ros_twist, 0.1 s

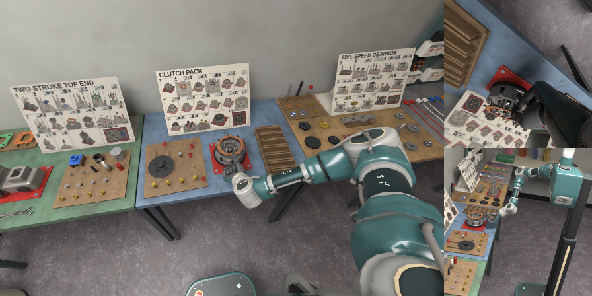R 538 -144 887, 100 0 2, 2 11 -99, 0, tips 15 38 124, 17 50 125, 6 45 63, -10 43 56, -22 42 51. Base. Head -11 53. Camera 126 -18 1524, 59 -11 -80, -19 -98 0

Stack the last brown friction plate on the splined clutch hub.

twist: {linear: {x: -0.001, y: -0.007, z: -0.021}, angular: {x: 0.08, y: 0.13, z: 0.01}}
gripper: {position: 0.000}
thumb: {thumb_x: 0.000, thumb_y: 0.000, thumb_z: 0.000}
index: {index_x: 0.000, index_y: 0.000, index_z: 0.000}
middle: {middle_x: 0.000, middle_y: 0.000, middle_z: 0.000}
ring: {ring_x: 0.000, ring_y: 0.000, ring_z: 0.000}
little: {little_x: 0.000, little_y: 0.000, little_z: 0.000}
cmd_vel: {linear: {x: 0.000, y: 0.000}, angular: {z: 0.00}}
head: {pan: 0.00, tilt: 0.00}
